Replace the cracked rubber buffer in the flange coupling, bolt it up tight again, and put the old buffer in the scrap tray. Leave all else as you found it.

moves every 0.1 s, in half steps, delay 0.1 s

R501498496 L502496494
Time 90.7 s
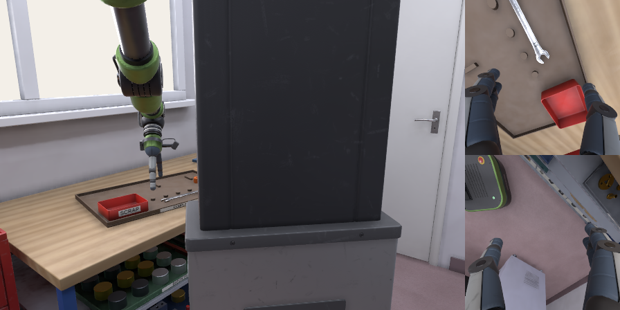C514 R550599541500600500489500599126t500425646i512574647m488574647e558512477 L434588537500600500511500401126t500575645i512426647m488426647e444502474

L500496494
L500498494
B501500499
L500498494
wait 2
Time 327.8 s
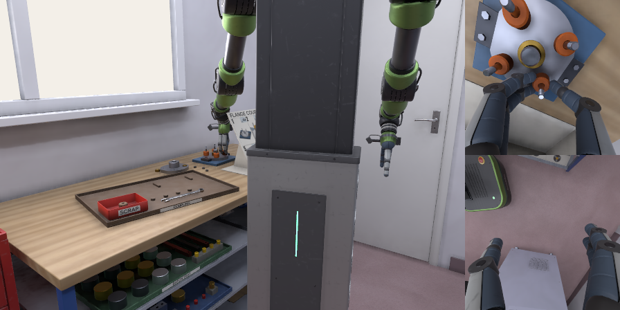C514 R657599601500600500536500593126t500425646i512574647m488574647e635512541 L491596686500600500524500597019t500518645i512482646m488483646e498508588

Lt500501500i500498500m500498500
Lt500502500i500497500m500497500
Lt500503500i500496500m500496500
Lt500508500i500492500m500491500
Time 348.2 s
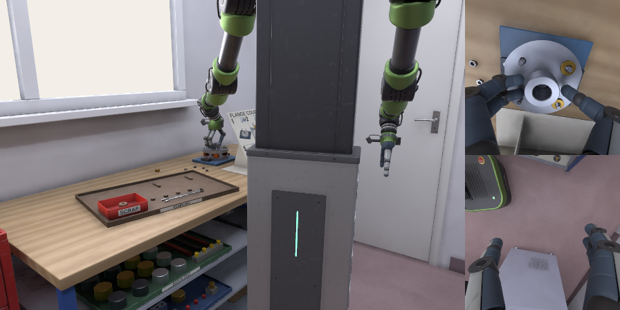C514 R657599601500600500536500593126t500425646i512574647m488574647e635512541 L479591684496600503555500583053t500536633i512466634m488466634e491508587

L497470493
L491456489501498498500
L471454475501494498500t500492496i500508496m500508497
L448458459501490498500t500497500i500502500m500502500
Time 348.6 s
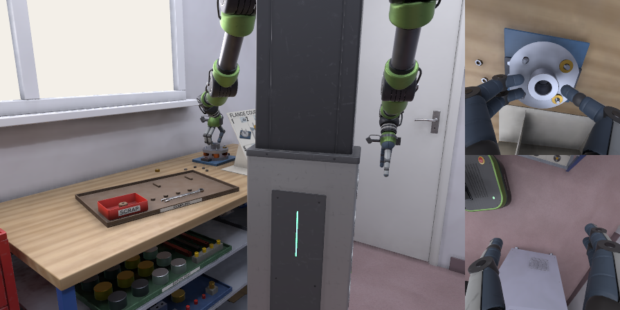C514 R657599601500600500536500593126t500425646i512574647m488574647e635512541 L477585683496600504555499584050t500534632i512467634m488467633e491512583

L426476441500484497500t500491497i500506498m500506498
L409492431500482497500t500498498i500502498m500502498
L399508425500480497500t500499498i500501498m500501498
L396518422498480499500t500497499i500504499m500504499
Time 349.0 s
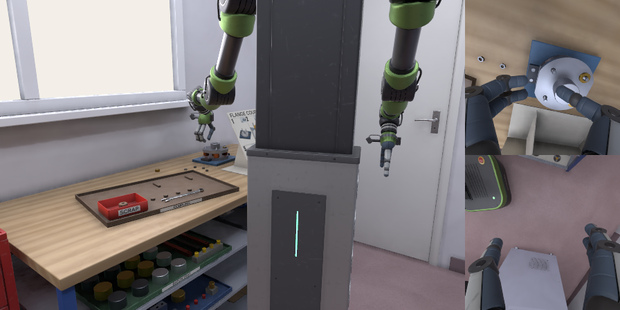C514 R657599601500600500536500593126t500425646i512574647m488574647e635512541 L463583673498600503546498589040t500529630i512472631m488472631e487519574

L398524422498478499500t500492497i500506498m500505498
L398528422497478498500t500485493i500511496m500511496
L398528422498478499500t500498499i500502499m500502499
L398528422498480499500t500504503i500498502m500499502
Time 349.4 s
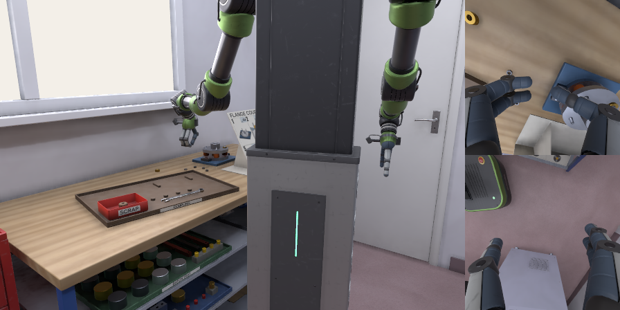C514 R657599601500600500536500593126t500425646i512574647m488574647e635512541 L445587660499600502534499594022t500518625i512480628m488479628e482522566

L398526422498480499500i500496502
L397526421498478499500i500498501
L397526423498478499500
L402524427498480499500
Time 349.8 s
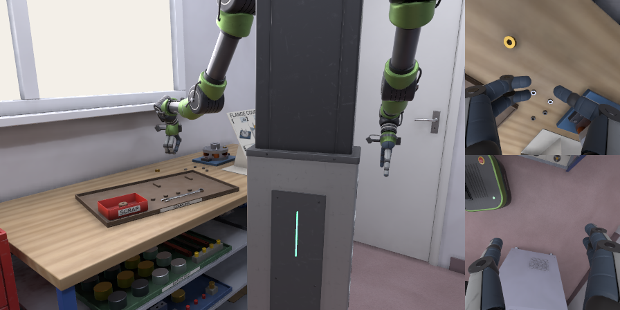C514 R657599601500600500536500593126t500425646i512574647m488574647e635512541 L428592647500600501522499597031t500525630i512476630m488476631e476523561

L417520437498482499500
L437516451
L461510468497492500500
L483504483499496502500
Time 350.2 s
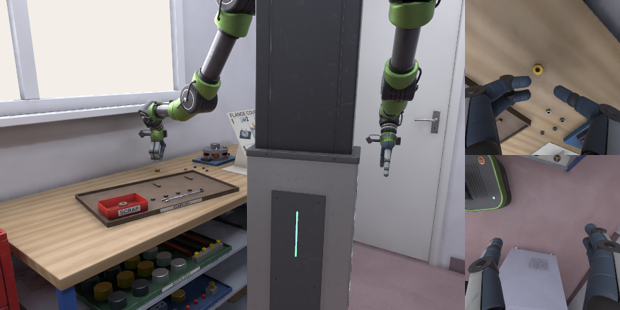C514 R657599601500600500536500593126t500425646i512574647m488574647e635512542 L415596638500600500514500599031t500525630i512476630m488476631e471522559

hold
hold
L500496497
hold
hold
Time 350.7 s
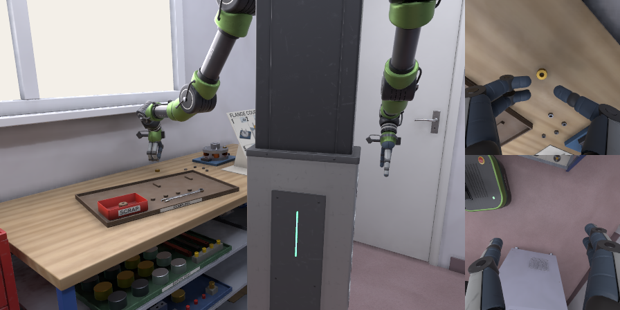C514 R657599601500600500536500593126t500425646i512574647m488574647e635512542 L414596638500600500513500599031t500525630i512476630m488476631e470522558

hold
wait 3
L503498500
hold
hold
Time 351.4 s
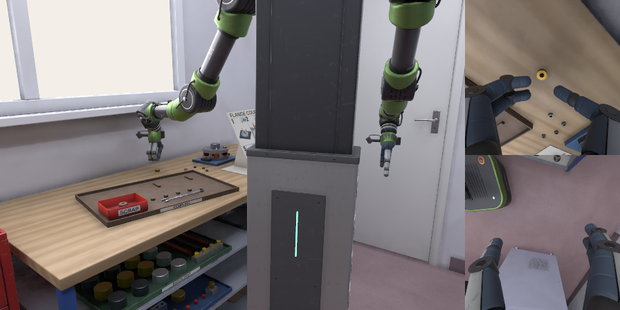C514 R657599601500600500536500593126t500425646i512574647m488574647e635512542 L414596638500600500513500599031t500525630i512476630m488476631e470522559

L501498498
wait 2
L501506496
L501518496
L501534496
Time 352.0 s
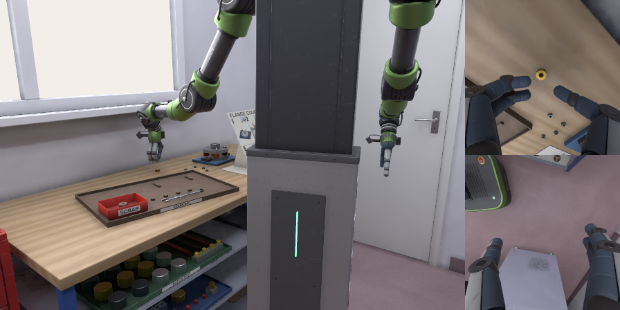C514 R657599601500600500536500593126t500425646i512574647m488574647e635512542 L414597638500600500513500599031t500525630i512476630m488476631e470522559

L501542496
L501544496
L501538496
L501526496
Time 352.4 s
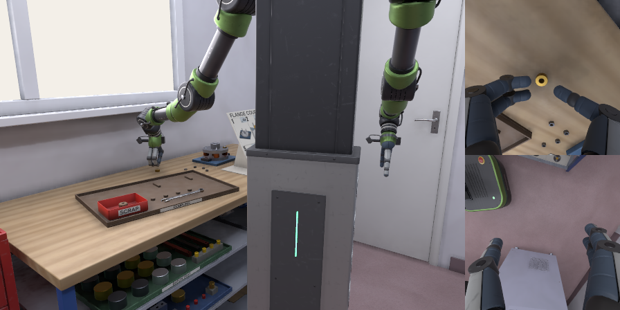C514 R657599601500600500536500593126t500425646i512574647m488574647e635512542 L414604638500600500514500599031t500525630i512476630m488476631e468519561

L502516497
L502508497
hold
hold
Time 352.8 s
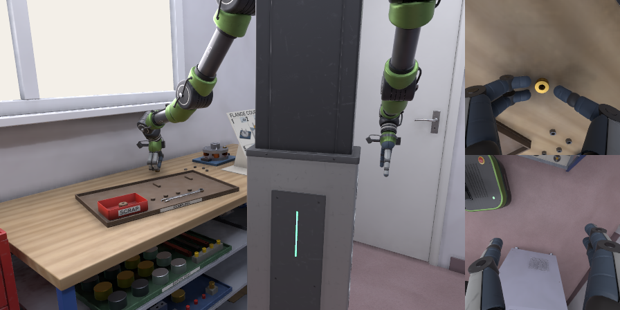C514 R657599601500600500536500593126t500425646i512574647m488574647e635512542 L414608638500600500513500599031t500525630i512476630m488476631e467518562

Lt500496500i500504500m500505500
Lt500495500i500505500
Lt500495500i500505500m500505500
Lt500495500i500505500m500505500
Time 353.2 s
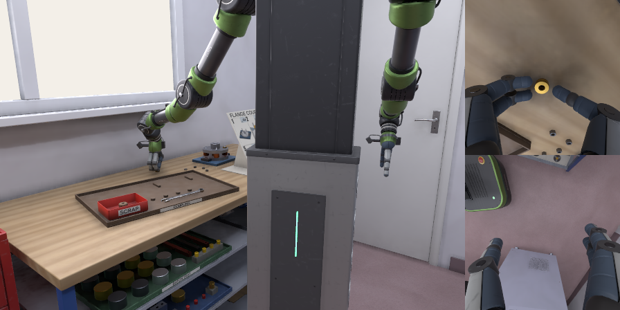C514 R657599601500600500536500593126t500425646i512574647m488574647e635512542 L414608638500600500513500599024t500521630i512479630m488480631e467518562

Lt500495500i500505500m500505500
Lt500495500i500505500m500505500
Lt500495500i500505500m500505500
Lt500495500i500505500m500505500
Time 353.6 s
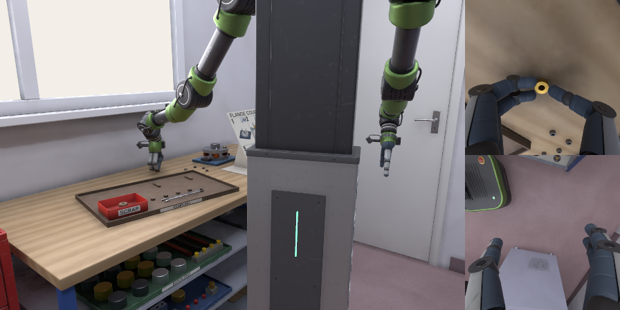C514 R657599601500600500536500593126t500425646i512574647m488574647e635512542 L414608638500600500513500599013t500515630i512485630m488486631e467518562

Lt500495500i500505500m500501500
Lt500497500i500501500m500500499
Lt500497498i500502499m500504498
Lt500495496i500504497m500506497
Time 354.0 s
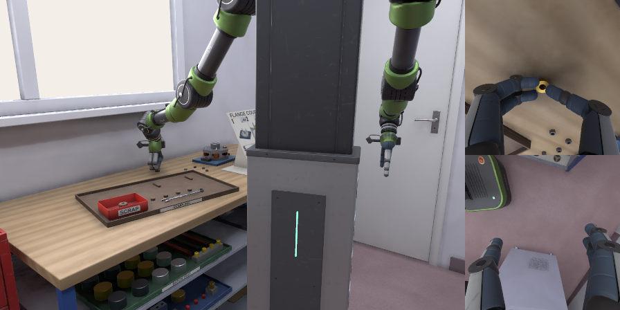C514 R657599601500600500536500593126t500425646i512574647m488574647e635512542 L414607638500600500513500599009t500513630i512487632m488486632e467518562

Lt500493495i500506496m500508496
L502496497
L502492497m500507497
L502486497
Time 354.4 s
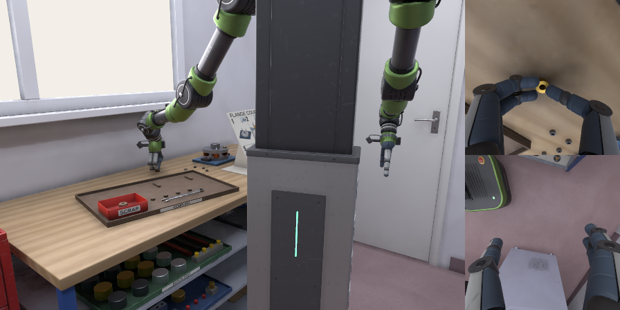C514 R657599601500600500536500593126t500425646i512574647m488574647e635512542 L414607638500600500513500599009t500513630i512487631m488486631e467519562

L501478498
L501468498
L502460497
L502460497
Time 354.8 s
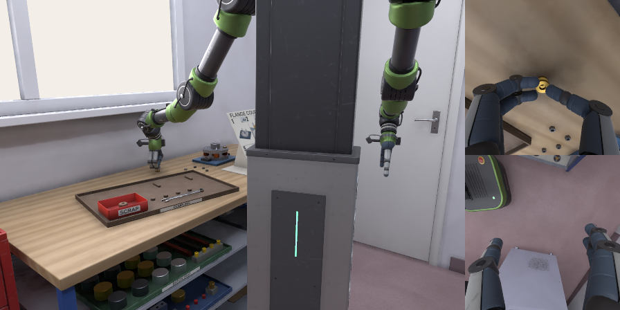C514 R657599601500600500536500593126t500425646i512574647m488574647e635512542 L414604638500600500514500599009t500513630i512487631m488486631e469520560

L501466496
L500478497
L500488497
hold
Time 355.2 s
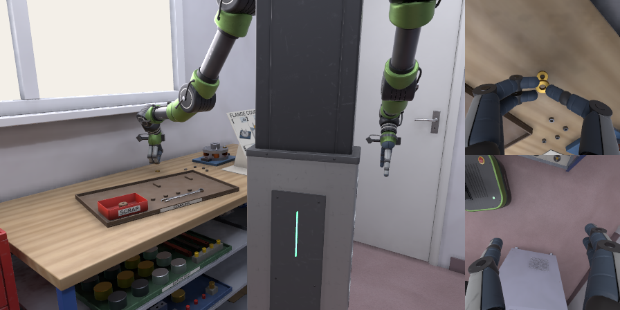C514 R657599601500600500536500593126t500425646i512574647m488574647e635512542 L414599637500600500513500599009t500513630i512487631m488486631e470521559

hold
hold
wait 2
L506488502
L511476505
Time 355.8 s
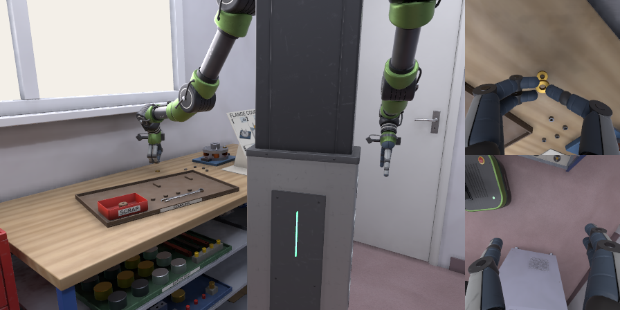C514 R657599601500600500536500593126t500425646i512574647m488574647e635512542 L414599638500600500513500599009t500513630i512487631m488486631e470522559

L528464519
L545458534
L567460554
L583466566
